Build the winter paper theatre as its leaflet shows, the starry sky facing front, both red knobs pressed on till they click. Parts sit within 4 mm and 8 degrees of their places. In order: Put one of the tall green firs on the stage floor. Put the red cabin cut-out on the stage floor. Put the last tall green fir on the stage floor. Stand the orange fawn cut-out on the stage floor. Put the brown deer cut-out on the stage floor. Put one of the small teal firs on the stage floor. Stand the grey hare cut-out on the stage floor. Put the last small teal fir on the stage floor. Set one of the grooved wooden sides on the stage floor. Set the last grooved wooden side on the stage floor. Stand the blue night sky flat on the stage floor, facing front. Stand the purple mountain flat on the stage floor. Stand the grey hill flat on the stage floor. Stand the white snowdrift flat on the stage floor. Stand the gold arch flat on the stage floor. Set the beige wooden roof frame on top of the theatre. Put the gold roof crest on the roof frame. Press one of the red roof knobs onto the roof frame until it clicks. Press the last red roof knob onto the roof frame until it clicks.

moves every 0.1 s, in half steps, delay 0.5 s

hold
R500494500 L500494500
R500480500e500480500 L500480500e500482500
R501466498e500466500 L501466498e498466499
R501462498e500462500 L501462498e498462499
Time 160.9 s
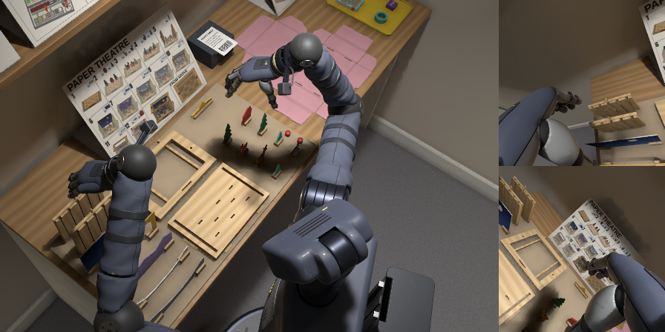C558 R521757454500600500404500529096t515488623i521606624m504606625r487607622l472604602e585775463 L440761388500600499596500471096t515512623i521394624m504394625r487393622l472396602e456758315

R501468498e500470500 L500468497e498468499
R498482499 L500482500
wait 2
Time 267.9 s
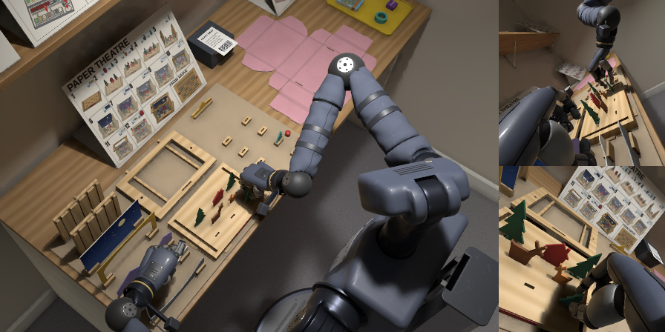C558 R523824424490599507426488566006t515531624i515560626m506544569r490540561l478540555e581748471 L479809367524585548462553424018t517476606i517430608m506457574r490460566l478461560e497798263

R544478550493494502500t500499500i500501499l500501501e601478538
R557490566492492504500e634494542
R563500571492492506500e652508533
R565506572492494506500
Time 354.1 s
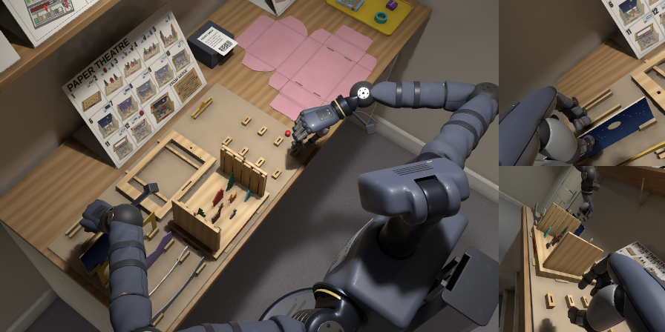C558 R560809455461591483417458464017t514524624i515569626m506543574r490540566l479539560e673759461 L435806387500600500581500441014t515468624i524439625m506439625r490460567l479461560e472736296

L500500500t500496500i500504500m500504500
Lt500496500i500504500m500504500
Lt500496500i500504500m500504500
Lt500497500i500505500m500504500
Lt500496500i500505500m500504500
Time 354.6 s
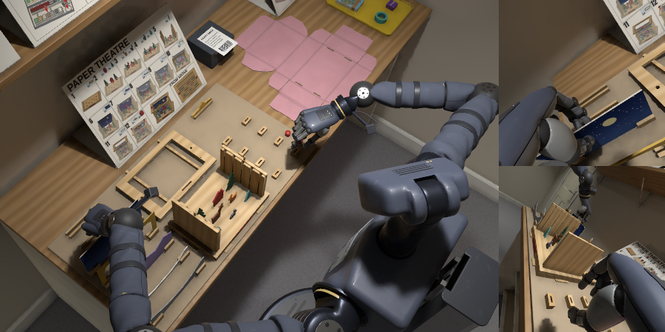C558 R560809455461591483417458464017t514524624i515569626m506543574r490540566l479539560e673759461 L435811387500600500581500441014t515468624i524439625m506439625r490460567l479461560e472738297

Lt500496500i500505500m500504500
Lt499500500i500501500m500499500
Lt500496498i499502499m500501499r500500499l500499499
Lt501492497i499503498m500503498r500500497l500500497
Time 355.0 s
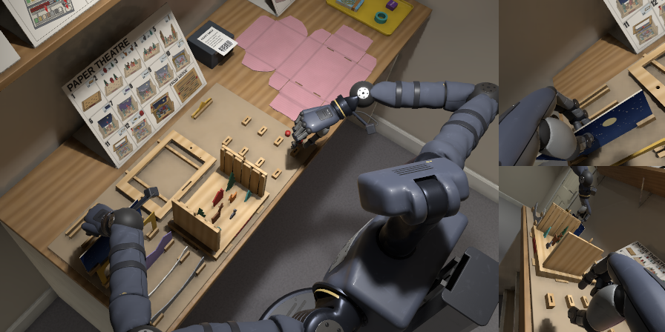C558 R560809455461591483417458464017t514524624i515569626m506543574r490540566l479539560e673759461 L435811387500600500581500441005t515464624i524443625m506443625r490460567l479461560e472738297

hold
L500490500i499504499r500500497l501500497
L501480498i499504499r500500497e504486495
L501476498r500500497l501499498e504484495
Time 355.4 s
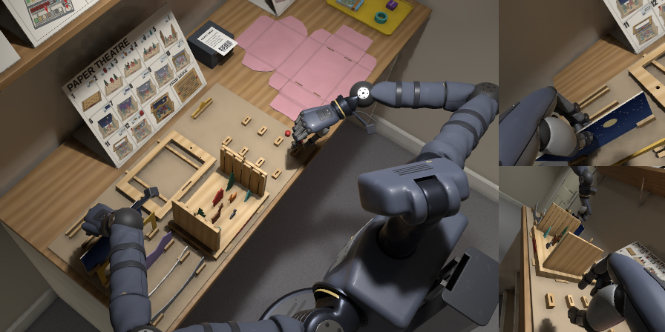C558 R560809455461591483417458464017t514524624i515569626m506543574r490540566l479539560e673759461 L435811387500600500581500441000t515462625i524447626m506447625r490460567l479461560e472738297

L500478500t501493498m499503499r500500497l500500498e503488500
L502472501
L505462504r500499497l500500498
L521440512502500501500
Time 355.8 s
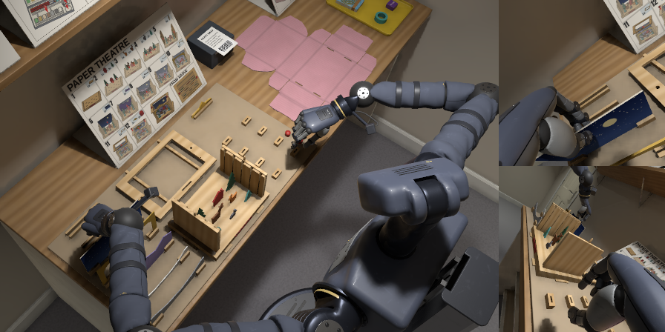C558 R560809455461591483417458464017t514524624i515569626m506543574r490540566l479539560e673759461 L435810387500600500581499441000t515460624i524447625m507447625r490460563l479461557e472738297

L538422524
L553420534500502503500r500499498l500499499e512456517
L562426538e513454529
L568434543499500502500e513458531
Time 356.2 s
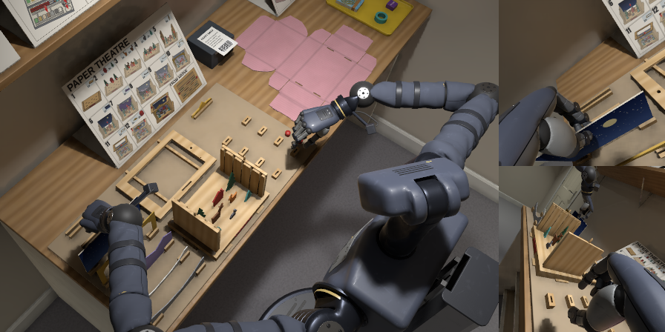C558 R560809455461591483417458464017t514524624i515569626m506543574r490540566l479539560e673759461 L435805387500600500581500441000t515461624i524447626m506447625r490460560l479461554e473735296

L571442546r499499499l500499499e514460540
L572446547500500503500e517458543
L575448547e518460547
L580452551e522462552
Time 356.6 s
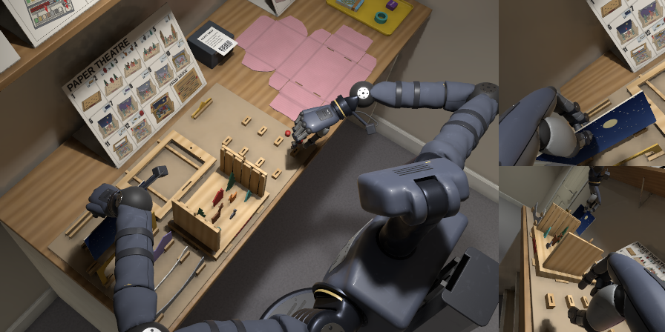C558 R560809455461591483417458464017t514524624i515569626m506543574r490540566l479539560e673759461 L442789392499600501580501440000t515460624i524447626m506447625r490459558l479460552e474728297

L580458551500500500500e525462557
L581464552502500501500e527464559
L583470553500500503500e530468561
L584484552e533474567
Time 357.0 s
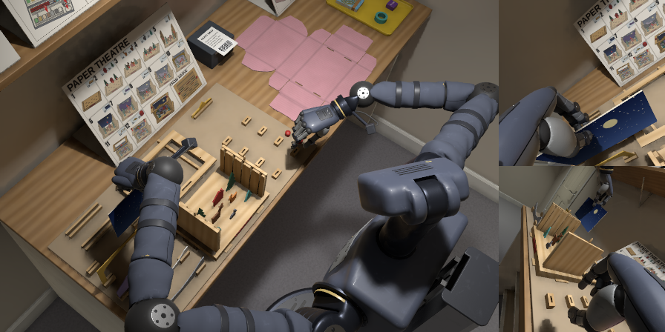C558 R560809455461591483417458464017t514524624i515569626m506543574r490540566l479539560e673759461 L457776402497600500580503440000t515460624i524447626m506447625r490458556l478459551e478719306

L578500550502500501500e532482565
L553522534502500501500
L523540514
L504530501
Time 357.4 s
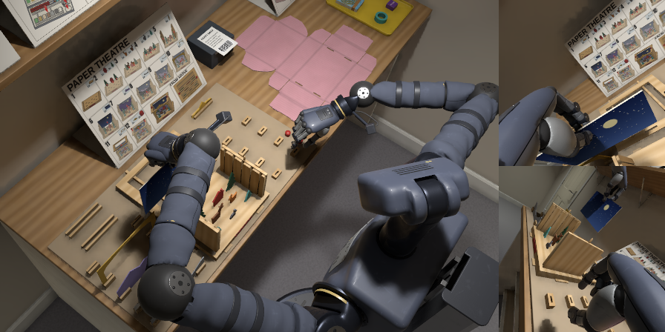C558 R560809455461591483417458464017t514524624i515569626m506543574r490540566l479539560e673759461 L475766413496600501580504441000t515460624i524447626m506447625r490458556l478459551e483710318

L498510499
hold
hold
L500508500500500503500
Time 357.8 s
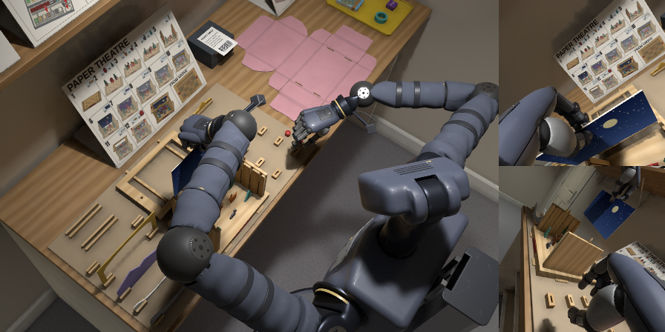C558 R560809455461591483417458464017t514524624i515569626m506543574r490540566l479539560e673759461 L491766424494600501580506441000t515460624i524447626m506447625r490458556l478459551e489707331

L497514500502498504500
L497516500
L499512502
L503508505
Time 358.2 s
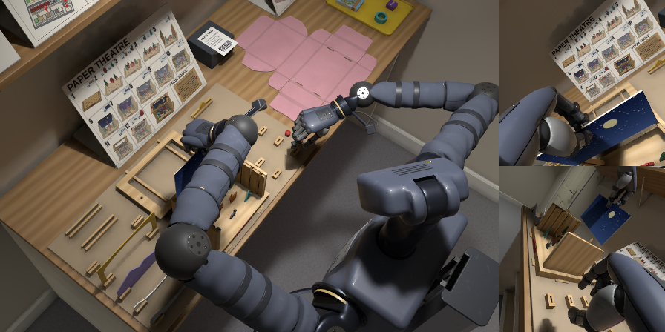C558 R560809455461591483417458464017t514524624i515569626m506543574r490540566l479539560e673759461 L491770424494600501580506441000t515460624i524447626m506447625r490458556l478459551e488708333

L506504505
L503504503
L497506497503500497500
L497508495
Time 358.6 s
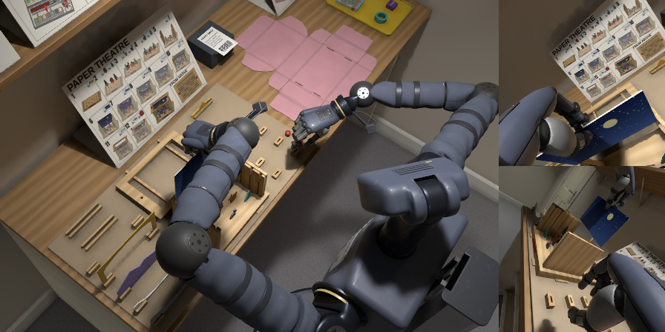C558 R560809455461591483417458464017t514524624i515569626m506543574r490540566l479539560e673759461 L491773424492600502581508441000t515460624i524447626m506447625r490458556l478459551e488709333

L497510495504500498500
L498514496
L498514499
L500508500
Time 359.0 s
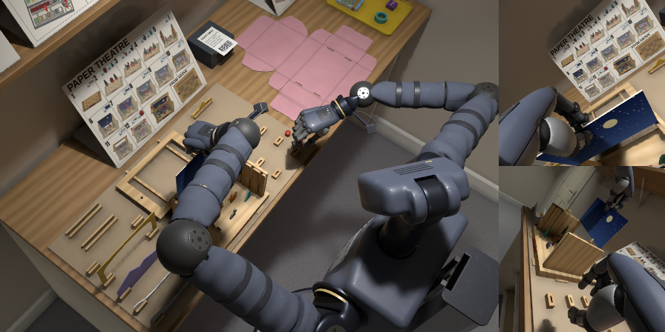C558 R560809455461591483417458464017t514524624i515569626m506543574r490540566l479539560e673759461 L492774425492600502581508441000t515460624i524447626m506447625r490458556l478459551e488709335

hold
hold
L501512498
L501526498t500493498i499505498m500504498r500499500e501504506
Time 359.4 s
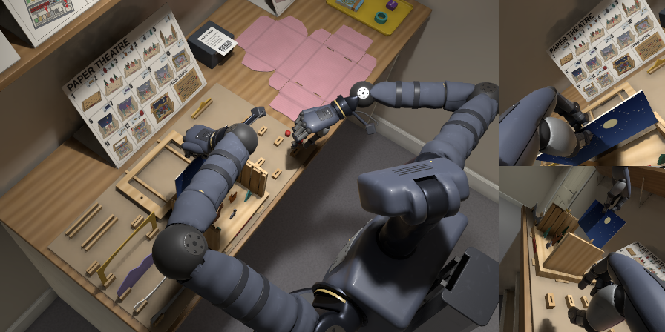C558 R560809455461591483417458464017t514524624i515569626m506543574r490540566l479539560e673759461 L491777424494600505581508441000t515460624i524447626m506447625r490458556l478459551e487711333

L501544498e498510512
L500558500
L500568500
L500566500
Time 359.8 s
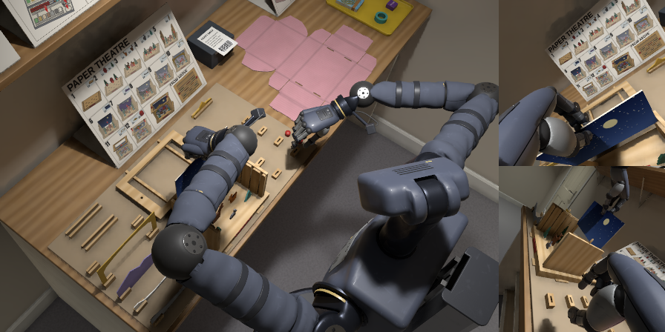C558 R560809455461591483417458464017t514524624i515569626m506543574r490540566l479539560e673759461 L491778424494600505581508441000t515460624i524447626m506447625r490458556l478459551e486711334

L500556500
L503544500e497518516
L501542498e500516516
L500540500t500495498i499503499m500502499
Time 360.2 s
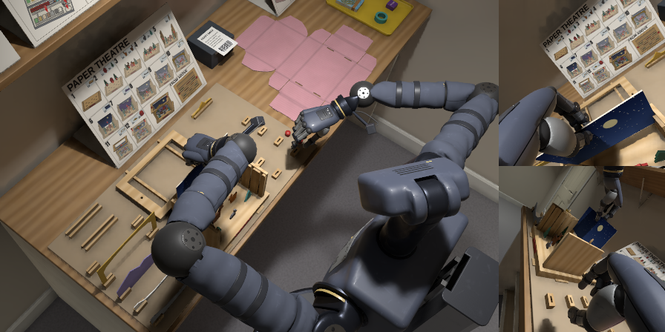C558 R560809455461591483417458464017t514524624i515569626m506543574r490540566l479539560e673759461 L491787424494600504581508441000t515461624i524448625m506447625r490457556l478459551e485714336

L500526500t500498500i500501500m500501500
Lt500501500i500499500m500499500
Lt500502500i500498500m500498500
Lt500503500i500497500m500496500
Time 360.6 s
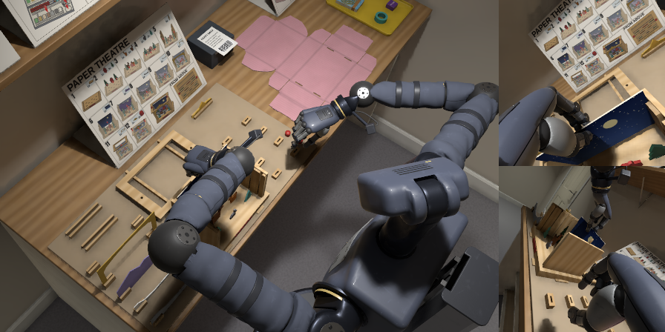C558 R560809455461591483417458464017t514524624i515569626m506543574r490540566l479539560e673759461 L491800424494600504581508441000t515461624i524448625m506447625r490457556l478459551e483721340

Lt500504500i500496500m500496500
Lt500504500i500494500m500495500r500501502l500500503
Lr500502506l500501503
Lr500501504l501502506
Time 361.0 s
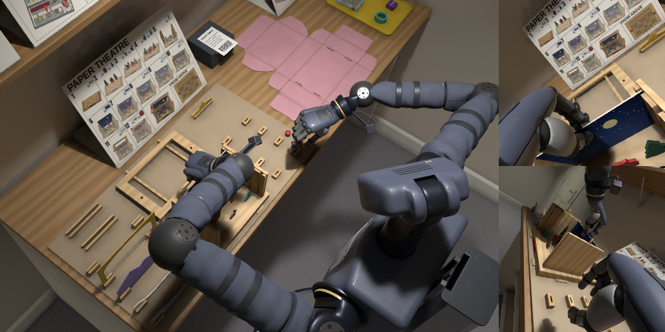C558 R560809455461591483417458464017t514524624i515569626m506543574r490540566l479539560e673759461 L492805424494600505581508441000t515462625i524447626m506447625r490457556l478459551e483723342

hold
L500496500r500500502l500500503
L498480499l500500502
L498460496r500500502
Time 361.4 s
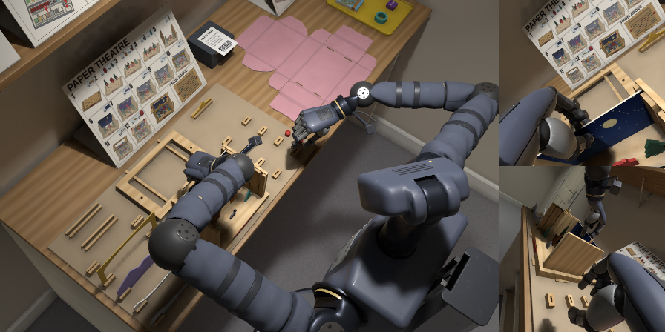C558 R560809455461591483417458464017t514524624i515569626m506543574r490540566l479539560e673759461 L492805424494600505581508441009t515466624i524442625m506442625r490458557l478459552e483723342

L490448481r500500502
L475446461498500499500t500501500i500499500m500499500r500500502l501500501e494468445
L459458440r500500502e487474422
L446476421497500497500e480488405
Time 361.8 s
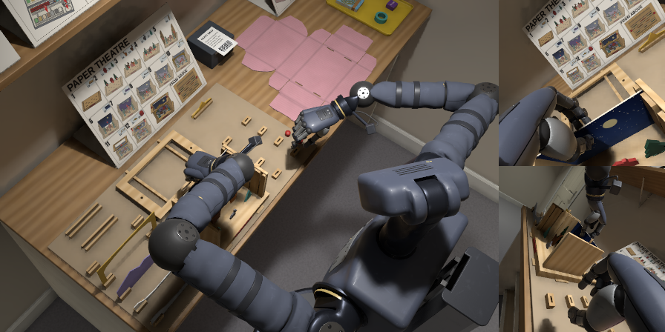C558 R560809455461591483417458464017t514524624i515569626m506543574r490540566l479539560e673759461 L492805424494600505581508441012t515467624i524439626m506440625r490459561l478461557e483723341

L442490413r500501501e478502396
L441500412498500496500r500501501e480510395
L442510413e486518398
L444516414498500499500e489530400
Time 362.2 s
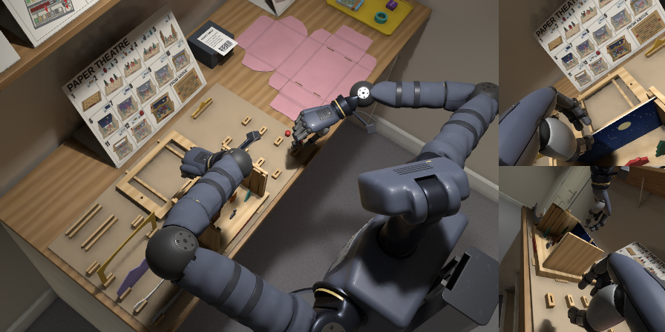C558 R560809455461591483417458464017t514524624i515569626m506543574r490540566l479539560e673759461 L489795420494600504581507441013t515467624i524439626m506440625r490459564l478461559e482718334

L444524414497500497500e488554399
L444534417497500497500e493562403
L447548422497500497500e496572414
L454558430
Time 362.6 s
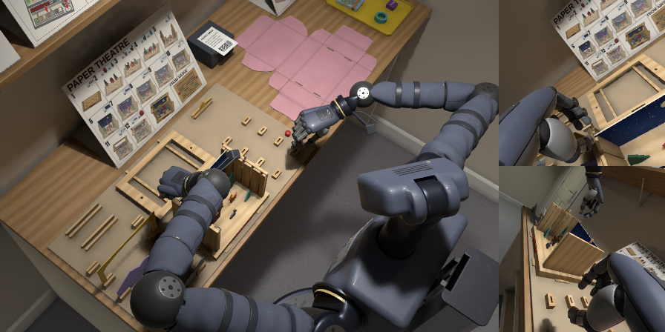C558 R560809455461591483417458464017t514524624i515569626m506543574r490540566l479539560e673759461 L477792402496600503581505441014t515468624i524439626m506439625r490460566l479461559e478718311

L467564449498500499500
L480562471498502499500e499546476
L492540488e497534487
hold
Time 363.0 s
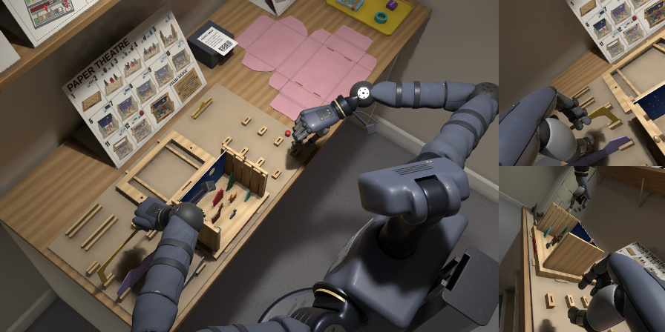C558 R560809455461591483417458464017t514524624i515569626m506543574r490540566l479539560e673760461 L464797383498600502581503441014t515468624i524439626m506439625r490460566l479461559e476728289

L500500500
hold
hold
hold
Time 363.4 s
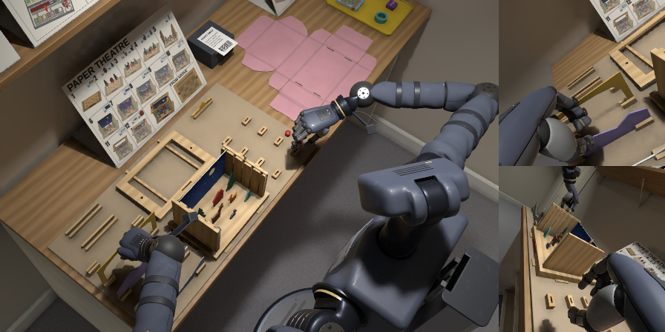C558 R560809455461591483417458464017t514524624i515569626m506543574r490540566l479539560e673759461 L457811371500600500580500440014t515468624i524439626m506439625r490460566l479461559e476740278

L500516500498498499500
L500532500
L500540500
L500536500
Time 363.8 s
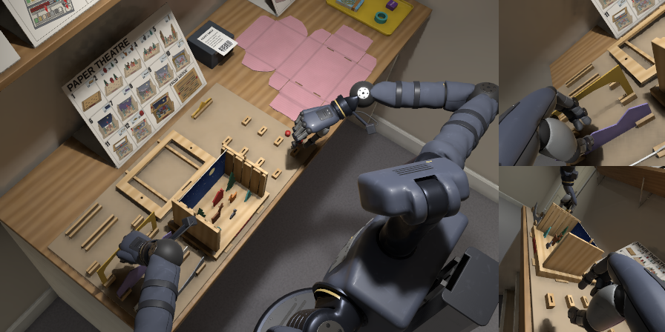C558 R560809455461591483417458464017t514524624i515569626m506543574r490540566l479539560e673759461 L457812371500600500580500440014t515468624i524439626m506439625r490460566l479461559e476742277

L500522500
hold
hold
Lt500496500i500505500m500504500
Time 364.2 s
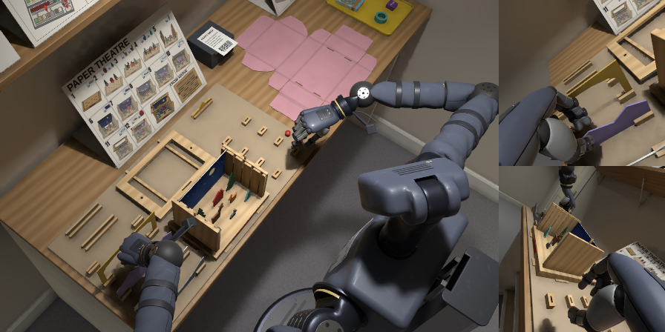C558 R560809455461591483417458464017t514524624i515569626m506543574r490540566l479539560e673759461 L457817371500600499581500441014t515468624i524439626m506439625r490460566l479461559e476743278

Lt500495500
Li500506500m500505500
Lt500496500i500506500m500505500
Lt500496500i500506500m500505500
Lt500496500m500505500
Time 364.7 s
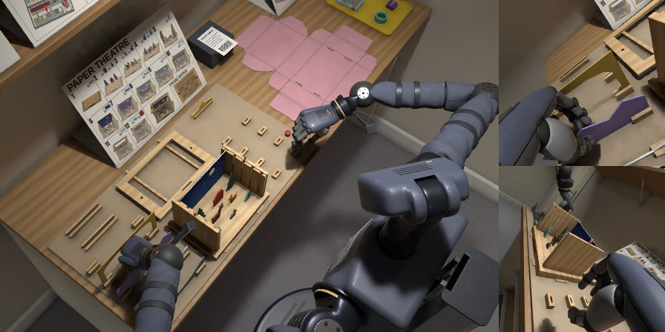C558 R560809455461591483417458464017t514524624i515569626m506543574r490540566l479539560e673759461 L457821371500600500581500441014t515468624i524439626m506439625r490460566l479461559e475745279

Lt500499500i499503499m500501500
L501492498t501494498i499504498m500502498r500500499l500500499
L501482498t501491497i498505498m499503498r500500497l500500497
L500476500
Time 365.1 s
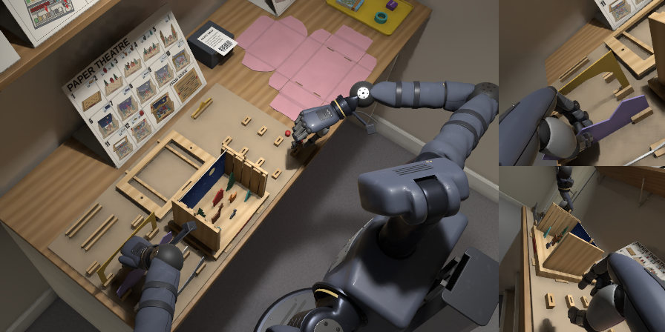C558 R560809455461591483417458464017t514524624i515569626m506543574r490540566l479539560e673759461 L457821371500600500581500441003t515462624i524445626m506445625r490460566l479461559e475745279

L500476500t501491497i499506498m500504498r500500497l501500497
L496468505r500500497
L492458509l501499498e503478500
L487444515i498506498r500500497l500499498e502472507
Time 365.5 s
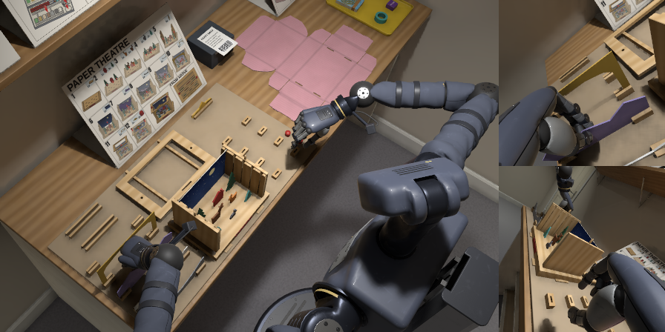C558 R560809455461591483417458464017t514524624i515569626m506543574r490540566l479539560e673759461 L457820371500600500581500441000t515461625i524447626m507446626r490460566l479461559e475745279

L484432523e500472516
L482418532500500503500r500499497l500500498e499466523
L484410541e500456531
L490410549r500499498l500499498e500456541
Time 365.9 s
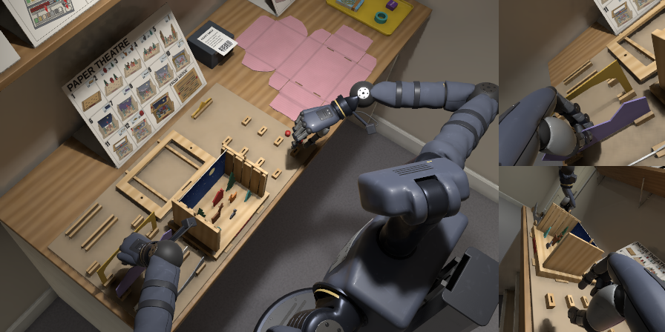C558 R560809455461591483417458464017t514524624i515569626m506543574r490540566l479539560e673759461 L456814371500600500581500441000t515460624i524448626m507447625r490460562l479461556e476743278

L500414557500500503500e500454550
L510420563
L519426568r500499499l500499499
L532438574502500501500
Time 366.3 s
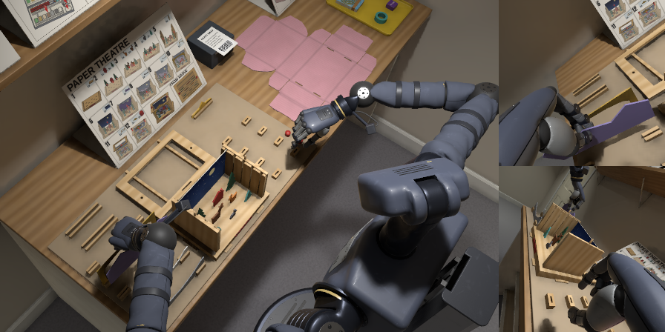C558 R560809455461591483417458464017t514524624i515569626m506543574r490540566l479539560e673759461 L453800376499600500581500441000t515461624i524448626m507447625r490460559l479460553e476737281

L543448577
L554462576500500503500i499505498r499499499e514462577
L562474575500500503500e518464578
L572488570e520474576
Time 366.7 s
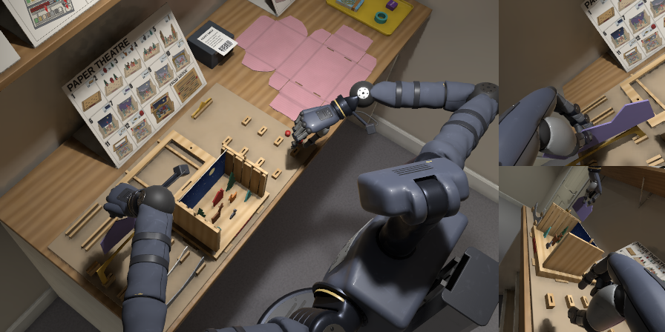C558 R560809455461591483417458464017t514524624i515569626m506543574r490540566l479539560e673759461 L452780388498600500581502441000t515461624i524448626m507447625r490459557l478459551e476727292

L580500564502500501500e521480572
L586512550e523484566
L591524537500500503500e522486558
L591534516e520490545
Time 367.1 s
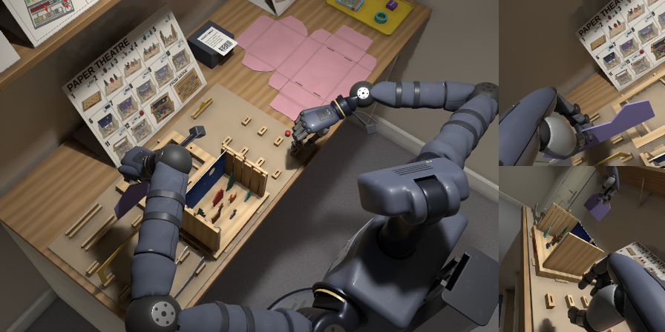C558 R560809455461591483417458464017t514524624i515569626m506543574r490540566l479539560e673759461 L461769405497600500581503441000t515461624i524449626m507447625r490458556l478458551e478719309

L583540497502500501500
L559544489
L531542487
L512526492
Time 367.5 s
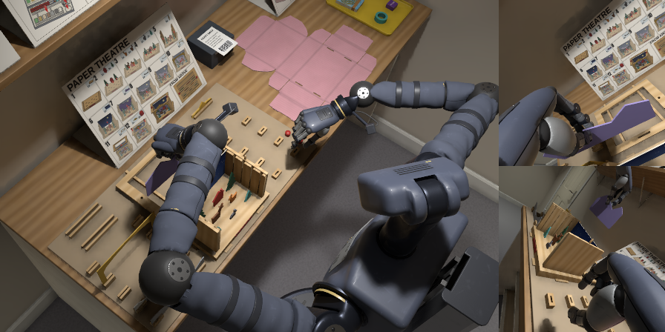C558 R560809455461591483417458464017t514524624i515569626m506543574r490540566l479539560e673759461 L478769419495600501581504441000t515461624i524449626m507447625r490457555l478458551e482714325

hold
hold
hold
L497500500497492500500
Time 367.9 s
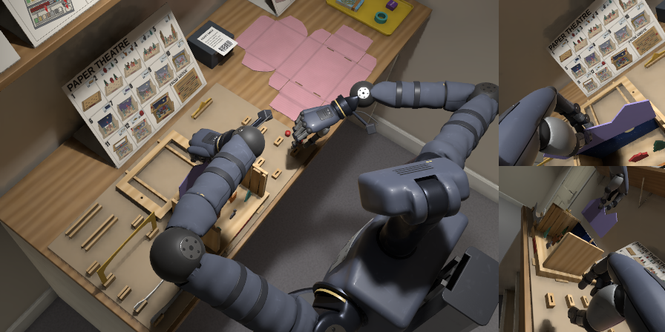C558 R560809455461591483417458464017t514524624i515569626m506543574r490540566l479539560e673760461 L496777420494600501581506441000t515461624i524449626m507447625r490457555l478458551e485713333

L496502502496484499500
L497506503
L502512501
L500512500
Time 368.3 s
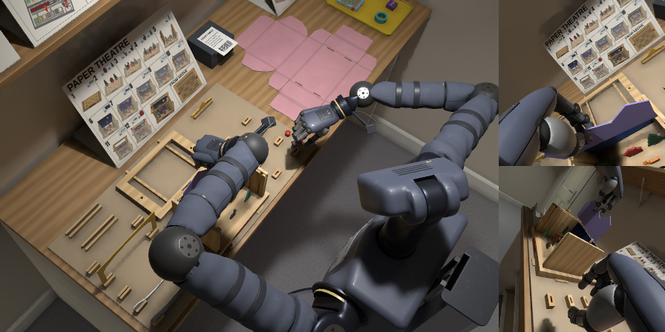C558 R560809455461591483417458464017t514524624i515569626m506543574r490540566l479539560e673760461 L497780420494600501581506441000t515461624i524449626m507447625r490457555l478458551e485714333

L500510500
L503506503
L505504507
L503504505
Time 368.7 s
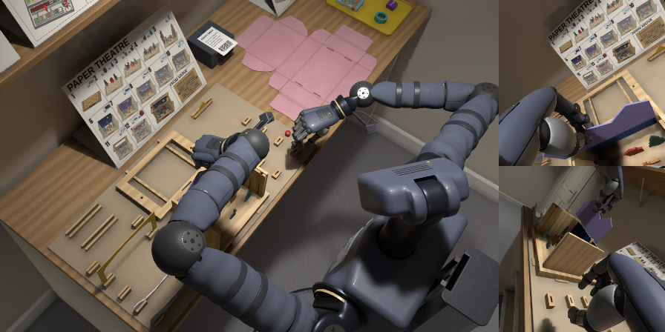C558 R560809455461591483417458464017t514524624i515569626m506543574r490540566l479539560e673760461 L497781420494600499585504447000t515461624i524449626m507447625r490457555l478458551e486714336

L500506500503500497500e500498497
L498510496
L497512495503498497500
L498514496
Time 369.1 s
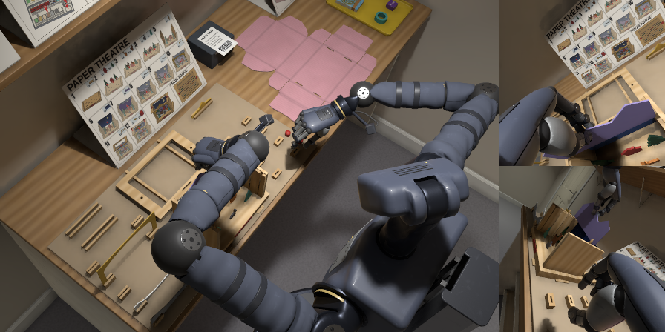C558 R560809455461591483417458464017t514524624i515569626m506543574r490540566l479539560e673760461 L497783420495600499585504447000t515461624i524449626m507447625r490457555l478458551e486715337

L498514499
L500510500
hold
hold
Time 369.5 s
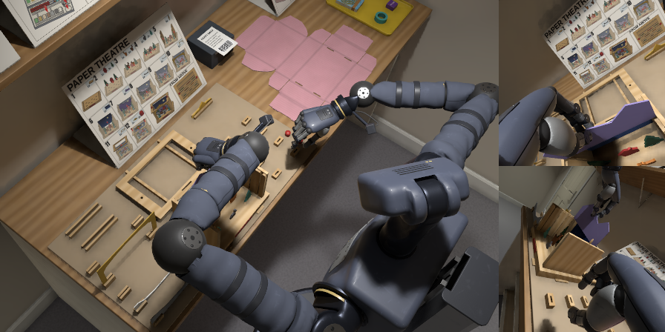C558 R560809455461591483417458464017t514524624i515569626m506543574r490540566l479539560e673760461 L498785421496600500585504447000t515461624i524449626m507447625r490457555l478458551e486715337

hold
L503510497506500508500
L504524495511500515500
L504532495513500519500t502491497i499504499r500500501
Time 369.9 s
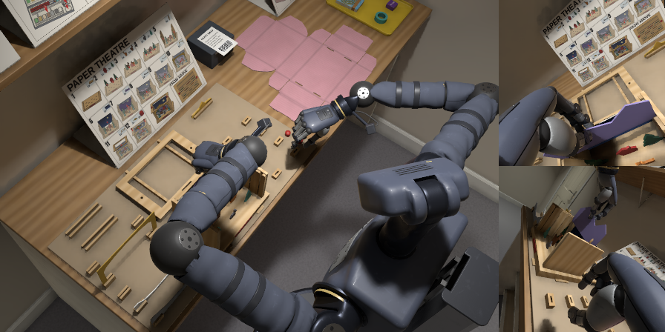C558 R560809455461591483417458464017t514524624i515569626m506543574r490540566l479539560e673760461 L497788420497600501585503448000t515461624i524449626m507447625r490457555l478458551e485716337

L504534495516500521500l501501501
L505536497516500521500
L504538498515500523500e499532533
L503550497515500523500e489562535
